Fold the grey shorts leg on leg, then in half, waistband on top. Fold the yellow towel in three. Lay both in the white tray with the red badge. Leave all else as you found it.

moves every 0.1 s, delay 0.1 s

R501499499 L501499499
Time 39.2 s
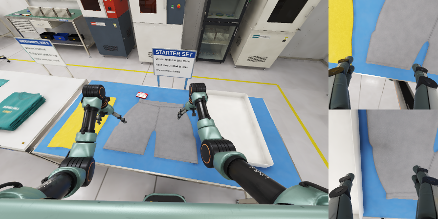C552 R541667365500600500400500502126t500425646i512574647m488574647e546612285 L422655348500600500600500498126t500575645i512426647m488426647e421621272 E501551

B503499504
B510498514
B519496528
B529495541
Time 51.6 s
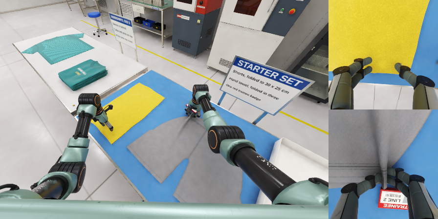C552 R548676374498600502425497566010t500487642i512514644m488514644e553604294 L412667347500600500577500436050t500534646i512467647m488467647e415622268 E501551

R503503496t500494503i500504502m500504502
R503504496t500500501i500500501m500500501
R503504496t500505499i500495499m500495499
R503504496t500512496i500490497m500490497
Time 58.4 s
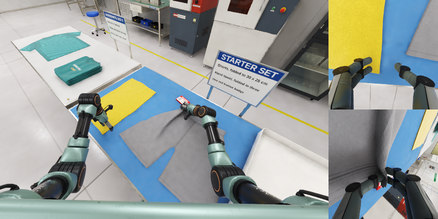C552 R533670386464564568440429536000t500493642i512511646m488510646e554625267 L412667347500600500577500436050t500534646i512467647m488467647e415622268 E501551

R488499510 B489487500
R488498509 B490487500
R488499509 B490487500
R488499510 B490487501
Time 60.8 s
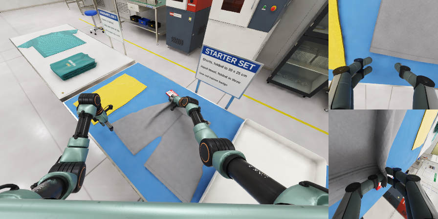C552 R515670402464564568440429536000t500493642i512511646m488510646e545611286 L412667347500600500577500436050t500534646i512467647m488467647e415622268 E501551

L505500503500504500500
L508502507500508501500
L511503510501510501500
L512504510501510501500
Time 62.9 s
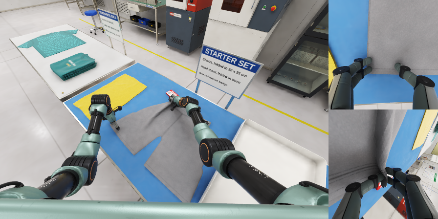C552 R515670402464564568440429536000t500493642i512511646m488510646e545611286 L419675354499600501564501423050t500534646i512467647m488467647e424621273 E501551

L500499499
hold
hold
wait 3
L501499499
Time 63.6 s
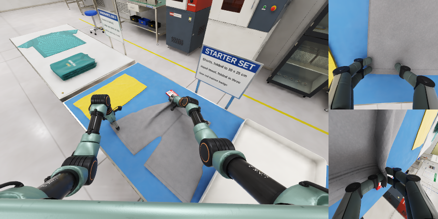C552 R515670402464564568440429536000t500493642i512511646m488510646e545611286 L419675354499600501564501423050t500534646i512467647m488467647e423621274 E501551

L501500499t500499500
L501501498
hold
L500502499
hold
Lt500499500i500501500m500501500
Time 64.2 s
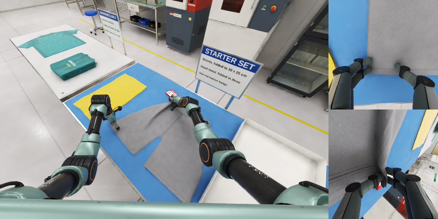C552 R515670402464564568440429536000t500493642i512511646m488510646e545611286 L419675354500600501564501423050t500534645i512467647m488467647e423621274 E501551

L501502499500500501500t500497500i500503500m500503500
L501502498t500492499i500506499m500506499
L502502497t500485497i500511498m500511498
L502502497t500478494i500516496m500516496
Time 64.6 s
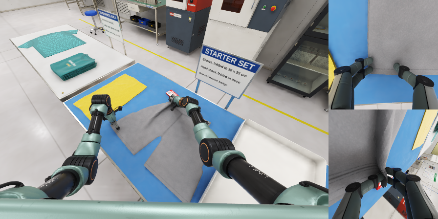C552 R515670402464564568440429536000t500493642i512511646m488510646e545611286 L420676354499600501564501423038t500527644i512472646m488473646e424622274 E501551

L501501497t500480494i500516496m500516496
L501500497t500489497i500511498m500510498
L502500497500500500500t500498501i500504501m500504501
L503501497t500503503m500500502
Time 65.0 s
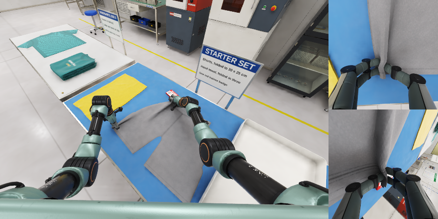C552 R515670402464564568440429536000t500493642i512511646m488510646e545611286 L420676353499600501564501423008t500511640i512486643m488486643e424622272 E501551

L503501496t500504503i500499502m500499502
L503502496t500506503i500497502m500497502
L502503496t500508503i500495502m500494502
L502503496t500507503i500497502m500496502
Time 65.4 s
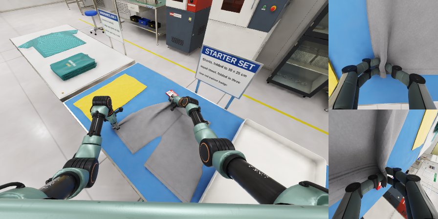C552 R515670402464564568440429536000t500493642i512511646m488510646e545611286 L421676352499600501564502423013t500514643i512484645m488484645e424623272 E501551

L503503496t500507503i500497502
L503504496t500506503i500497502m500497502
L503504496t500500501i500501500m500501500
L503503495t500492498i500508498m500508498
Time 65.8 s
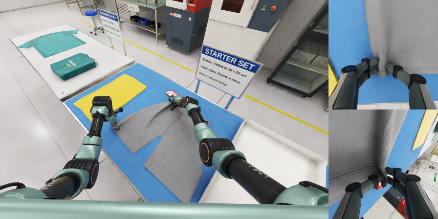C552 R515670402464564568440429536000t500493642i512511646m488510646e545611286 L421676352499600501564502423018t500517644i512482646m488482646e425623272 E501551

Lt500484494i500514495m500514495
L502503496t500482492i500516494m500516494
L503502496t500485493i500514495m500513495
L503501496m500512496
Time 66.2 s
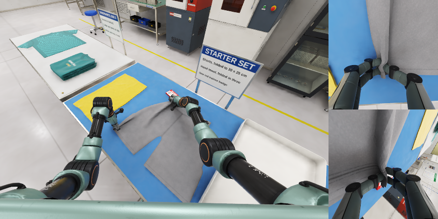C552 R515670402464564568440429536000t500493642i512511646m488510646e545611286 L422676350499600501564502423000t500506641i512490644m488490644e425624270 E501551

L503501497i500512496
L503502497t500489495m500512496
L503502496i500511496m500512495
L502502496
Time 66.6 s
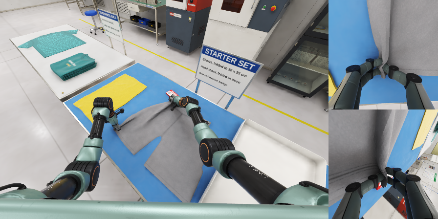C552 R515670402464564568440429536000t500493642i512511646m488510646e545611286 L423676350499600501564502423000t500506641i512492644m488490644e426624269 E501551

L502503497t500488494m500513495
Li500511495
hold
hold
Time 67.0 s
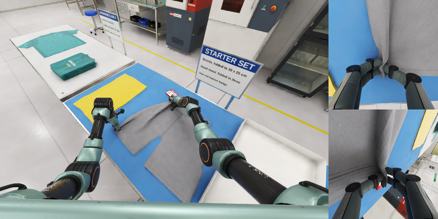C552 R515670402464564568440429536000t500493642i512511646m488510646e545611286 L423676349499600501564502423000t500506641i512492644m488491645e426624269 E501551

L501502497
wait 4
L501500497500500499500
R501498498 L502496496
R501497498 L502493496501499498500t500487494
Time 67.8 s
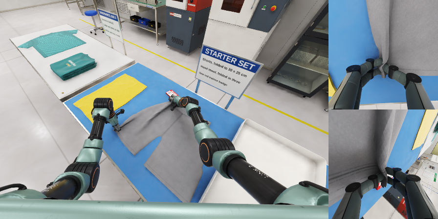C552 R515670402464564568440429536000t500493642i512511646m488510646e545611286 L424676349499600501564501423000t500506641i512492644m488491645e426624269 E501551

R502497498 L503489497i500511495
R502496498 L503487496501499498500m500513494
R502496498 L504487495502499497500i500512495m500514494
R502497498 L505486494502499496500t500487493
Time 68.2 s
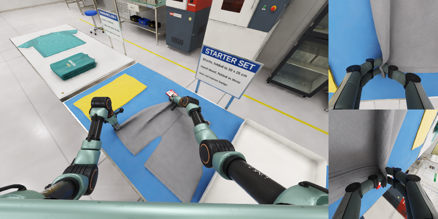C552 R515669402464564568440429536000t500493642i512511646m488510646e545612285 L425671347503600504565501424000t500505642i512492644m488490645e424625266 E501551

R502497498500500501500 L505485493502499496500
R502497498 L505484493501498496500
R502496498 L506484492501498496500i500512495
R502496498 L507483492502499496500
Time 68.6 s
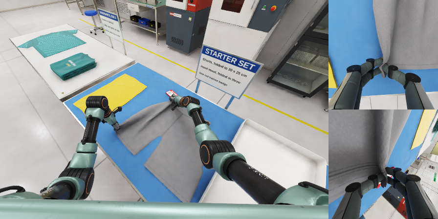C552 R516668401464564568441428536000t500493642i512511646m488510646e546612284 L427665344509599506567499426000t500505642i512493644m488490645e421626263 E501551

R502496498499499500500 L508482490502499495500
R502496497 L509482489502498494500
R502495498 L510482488501497494500m500515493
R502496498 L510482488501497494500
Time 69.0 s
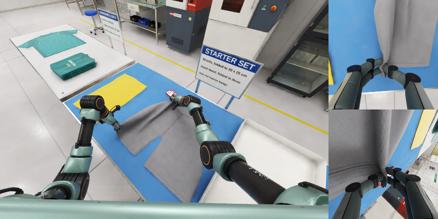C552 R516667401463565567440429537000t500493642i512511646m488510646e546613284 L431657340516598509569496428000t500505642i512493645m488490645e418626260 E501551

R503496498500500501500 L511482488501498494500
R503497498 L511483488501498494500
R502496498 L511484488502498494500
R501496498 L511485488501498494500
